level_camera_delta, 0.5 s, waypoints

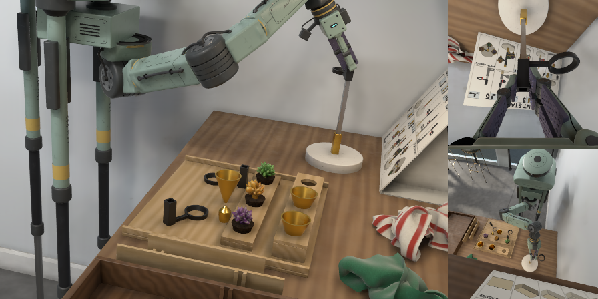R 362 333 1453, 56 83 2, -4 0 100, 18. Base. Camera 619, 3 39 92, 100 -9 0

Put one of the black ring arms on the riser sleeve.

R499601501500500500491 B500500500
